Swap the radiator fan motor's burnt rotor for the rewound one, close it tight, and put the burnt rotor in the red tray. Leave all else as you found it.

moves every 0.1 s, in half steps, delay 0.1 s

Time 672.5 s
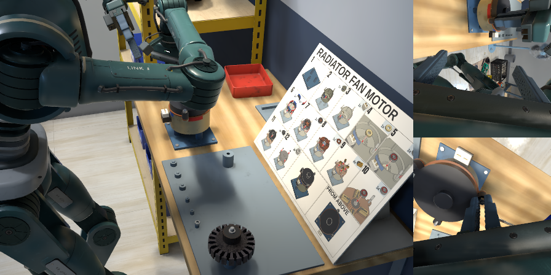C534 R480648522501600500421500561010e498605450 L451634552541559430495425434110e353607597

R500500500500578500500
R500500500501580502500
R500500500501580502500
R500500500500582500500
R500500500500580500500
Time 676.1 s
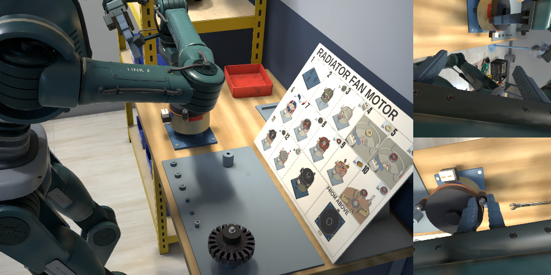C534 R480649522500600500458500591018e497606450 L451634552541559430495425434110e353607597

R500500500500438500500
R500500500500438500500
R500500500500438500500
R500500500500438500500
R500498500500438500500
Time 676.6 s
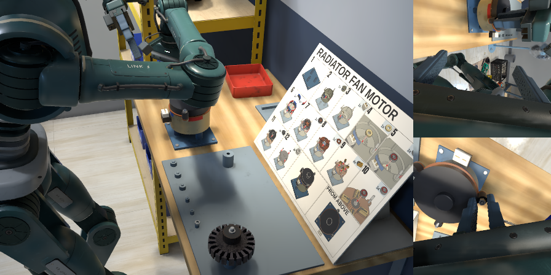C534 R480649522500600500415500552018e498603449 L451634552541559430495425434110e353607597

R501498502500438500500
R500500500500438500500
R500502500500438500500
R500500500500438500500
R500500500500438500500
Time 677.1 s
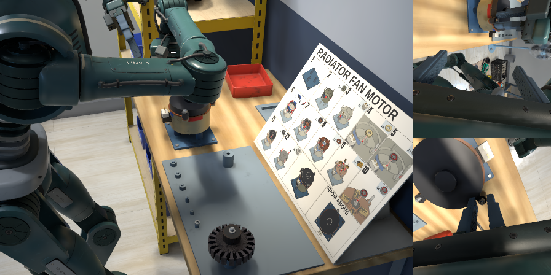C534 R480649522500600500400500497018e499601449 L451634552541559430495425434110e353607597

R500500500500438500500
R500500500500438500500
R500500500500438500500
R500500500500438500500
R500500500500446500500
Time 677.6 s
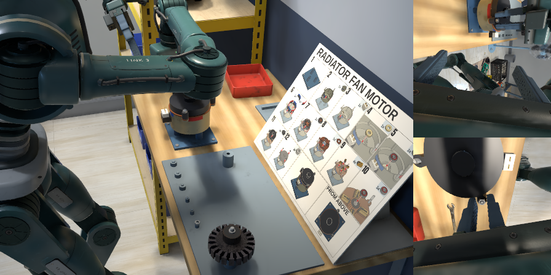C534 R480649522500600500418500443018e499599449 L451634552541559430495425434110e353607597

R500500500500468500500
hold
hold
hold
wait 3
R502500499500500500495
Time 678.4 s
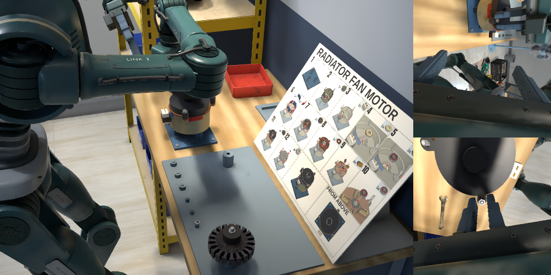C534 R480649522500600500431500428018e499598449 L451634552541559430495425434110e353607597

hold
R500500500
R498500501500500500496
hold
R500500500500500500497
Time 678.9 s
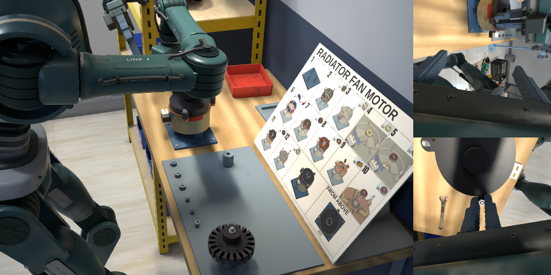C534 R480649522500600500431500428010e499598449 L451634552541559430495425434110e354607597

hold
hold
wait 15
R500500500500510500500
R500500500500540500500
R500500500500566500500
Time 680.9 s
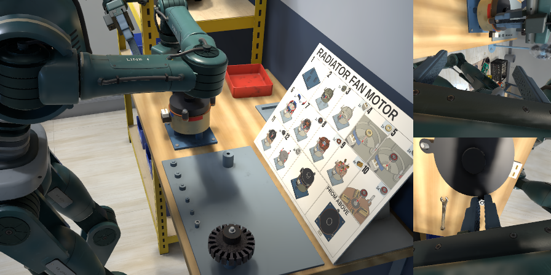C534 R480649522500600500426500432010e499598449 L451634552541559430495425434110e353607597

R500500500500578500500
R500500500500580500500
R500500500500582500500
R500500500500580500500
R500500500500580500500
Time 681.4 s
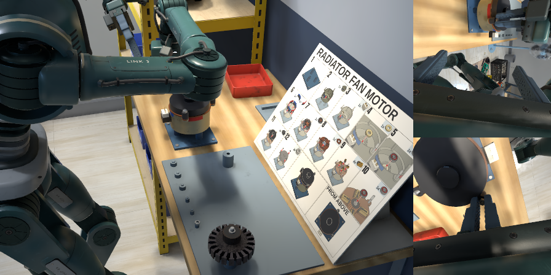C534 R480649522500600500400500498010e499600449 L451634552541559430495425434110e353607597

R500500500500580500500
R500500500500582500500
R500500500500582500500
R500500500500580500500
R500500500500580500500
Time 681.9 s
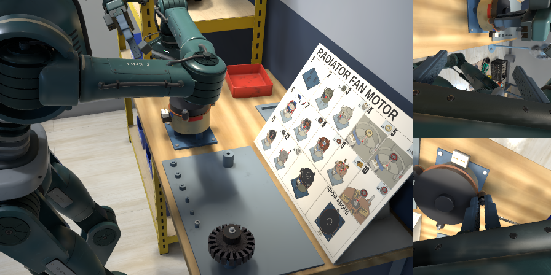C534 R480649522500600500426500567010e498602449 L451634552541559430495425434110e353607597

R500500500500580500500
R500500500502580499500
R500500500502580499500
R500500500500580500500
R500500500500580500500
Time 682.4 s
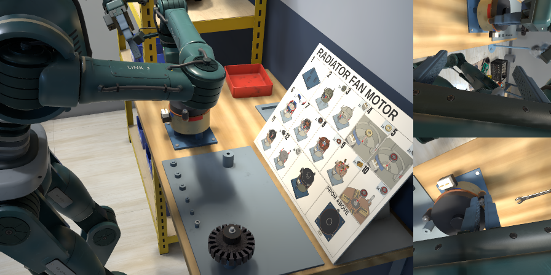C534 R480649522500600501491499600010e498604449 L451634552541559430495425434110e353607597

R500500500500580500500
R500500500500580500500
R500500500500580500500
R500500500500572500500
R500500500500540500500
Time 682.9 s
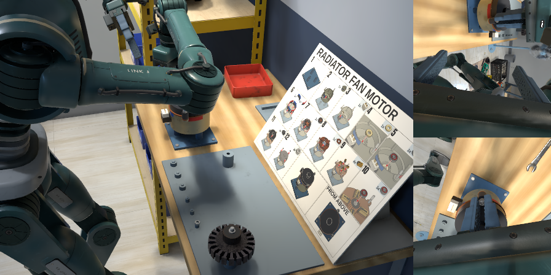C534 R480649522501600500561499580010e497607450 L451634552541559430495425434110e353607597

R500500500500512500500
hold
hold
R500500500500500500508
hold
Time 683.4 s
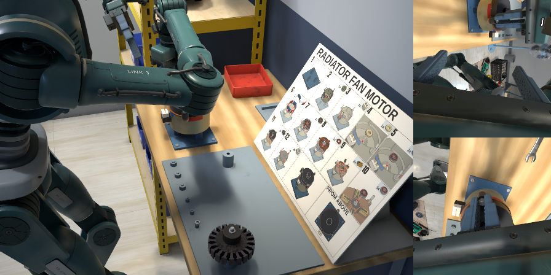C534 R480649522501600500569499572010e497608450 L451634552541559430495425434110e353607597

hold
hold
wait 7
R500500500500492500500
R500500500500470500500
R500500500500448500500
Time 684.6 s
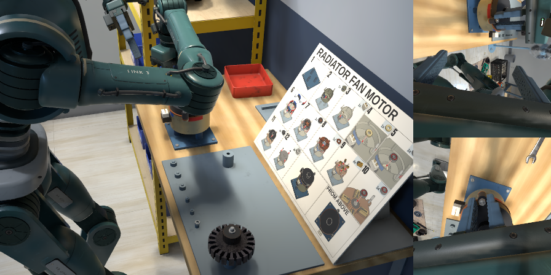C534 R480649522501600500565499576018e497607450 L451634552541559430495425434110e353607597

R500500500500438500500
R502500499500436500500
R502500499500438500500
R500500500500438500500
R500500500500438500500
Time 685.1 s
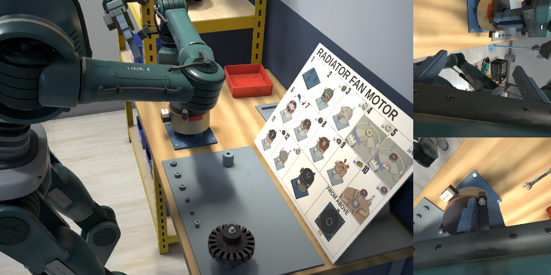C534 R480649522500600501514499599018e498605449 L451634552541559430495425434110e353607597

R500500500500440500500
R500500500500438500500
R500500500500438500500
R500500500500438500500
R500500500500438500500
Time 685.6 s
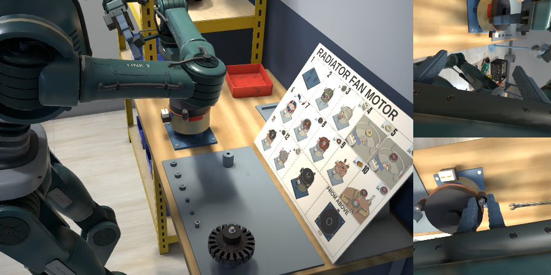C534 R480649522500600501458499591018e498602449 L451634552541559430495425434110e353607597

R500500500500438500500
R500500500500440500500
R502500499500438500500
R502500499500438500500
R500500500500438500500
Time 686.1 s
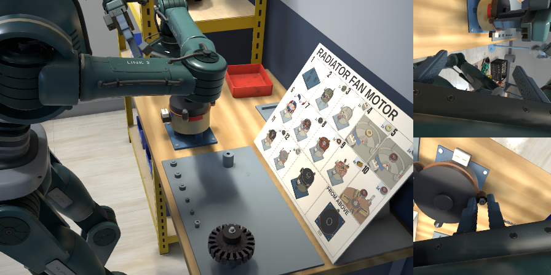C534 R480649522500600500415500552018e499600449 L451634552541559430495425434110e353607597

R500500500500438500500
R500500500500438500500
R500500500500438500500
R500500500500438500500
R500500500500438500500
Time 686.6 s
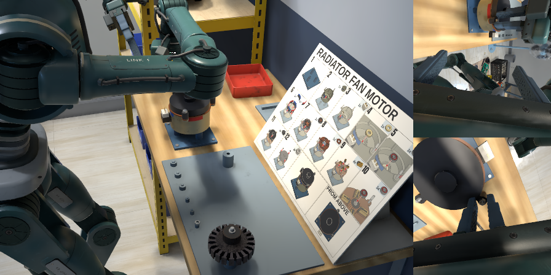C534 R480649522500600500400500497018e499598449 L451634552541559430495425434110e353607597

R500500500500438500500
R500500500500438500500
R498500501500438500500
R498500501500438500500
R500500500500446500500
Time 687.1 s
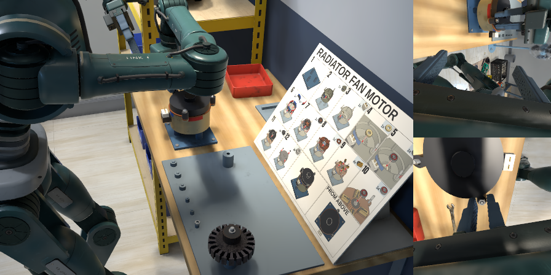C534 R480649522500600500418500443018e499597449 L451634552541559430495425434110e353607597

R500500500500468500500
hold
hold
hold
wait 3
R502500499500500500495
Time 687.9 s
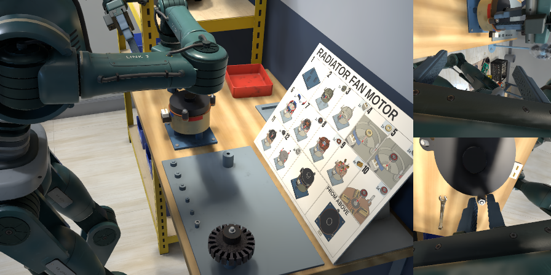C534 R480649522500600500431500428018e499596449 L451634552541559430495425434110e353607597

hold
R500500500500500500496
hold
R500500500500500500497
hold
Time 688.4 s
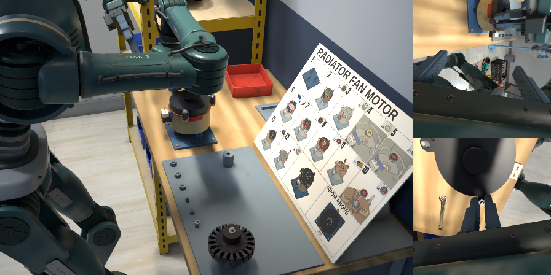C534 R480649522500600500431500428010e499596449 L451634552541559430495425434110e354607597

hold
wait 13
R500500500500510500500
R500500500500540500500
R500500500500568500500
R498500501500578500500
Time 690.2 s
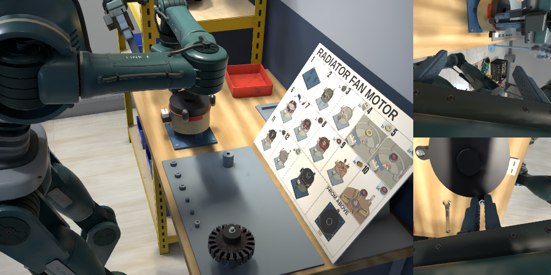C534 R480649522500600500418500443010e499596449 L451634552541559430495425434110e353607597

R498500501500580500500
R498500501500580500500
R500500500500582500500
R500500500500580500500
R500500500500580500500
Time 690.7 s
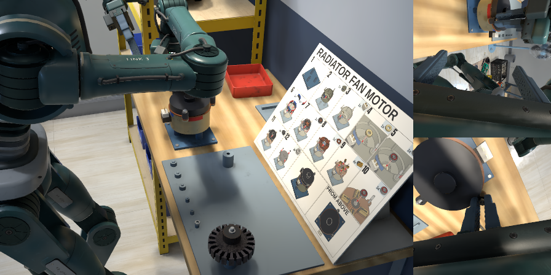C534 R480649522500600500401500513010e499598449 L451634552541559430495425434110e354607597

R500500500502580499500
R500500500502580499500
R500500500500582500500
R500500500500580500500
R500500500500580500500
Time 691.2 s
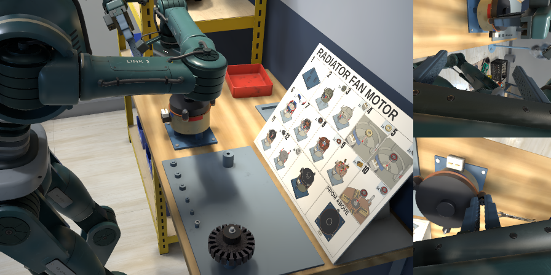C534 R480649522500600500437500577010e499600449 L451634552541559430495425434110e353607597

R500500500500580500500
R500500500500580500500
R500500500500580500500
R500500500500582500500
R500500500500580500500
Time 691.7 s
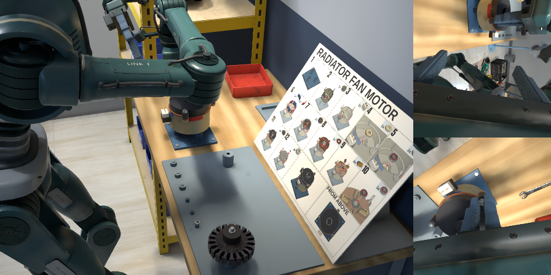C534 R480649522500600500506500600010e498602449 L451634552541559430495425434110e353607597

R500500500500578500500
R500500500502580499500
R500500500502572499500
R500500500500542500500
hold
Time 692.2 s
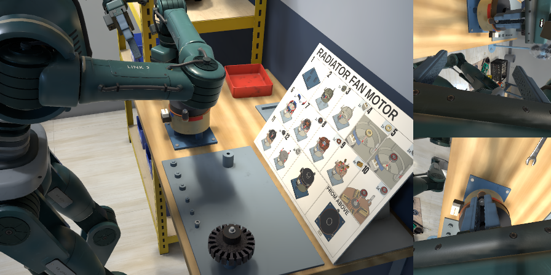C534 R480649522501600500568499573010e498604450 L451634552541559430495425434110e353607597

hold
R500500500500500500508
hold
hold
hold
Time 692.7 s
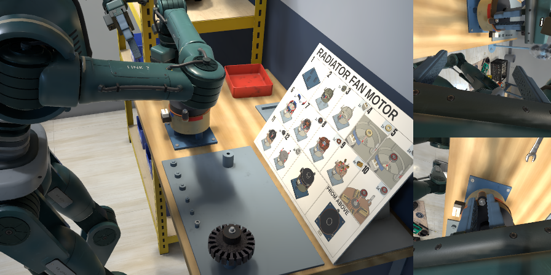C534 R480649522501600500569499572018e498604450 L451634552541559430495425434110e354607597

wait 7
R500500500500492500500
R500500500500470500500
R500500500500448500500
R500500500500438500500
R500500500500438500500
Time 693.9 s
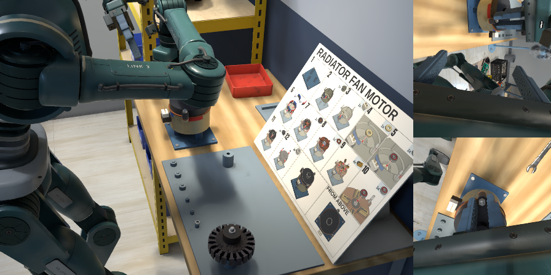C534 R480649522501600500548499588018e498603450 L451634552541559430495425434110e353607597

R502500499500438500500
R502500499500438500500
R500500500500438500500
R501500502500438500500
R501500502500438500500
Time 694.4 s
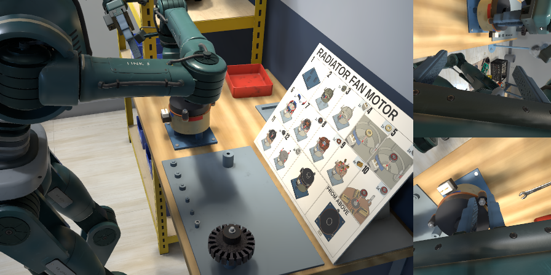C534 R480649522501600501492499600018e499601449 L451634552541559430495425434110e353607597

R500500500500438500500
R499500498500438500500
R500500500500438500500
R500500500500438500500
R500500500500438500500
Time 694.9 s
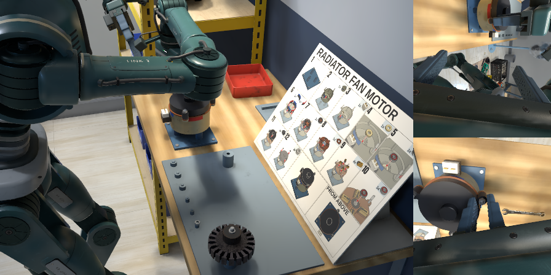C534 R480649522500600501439499579018e499599449 L451634552541559430495425434110e353607597

R500500500500438500500
R500500500500438500500
R500500500500438500500
R500500500500438500500
R500500500500438500500
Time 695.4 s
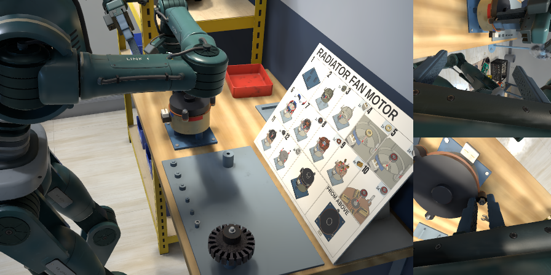C534 R480649522500600501405500532018e499598449 L451634552541559430495425434110e353607597

R500500500500436500500
R500500500500438500500
R500500500500438500500
R500500500500438500500
R500500500500438500500
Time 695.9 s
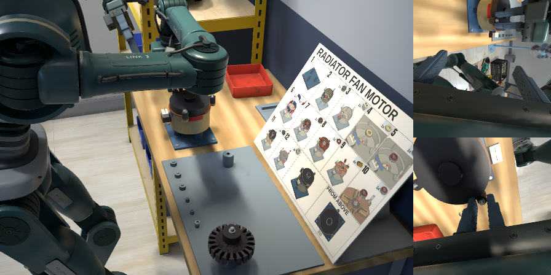C534 R480649522499600500403500475018e499596449 L451634552541559430495425434110e353607597

R500500500500438500500
R500500500500438500500
R500500500500446500500
R500500500500468500500
hold
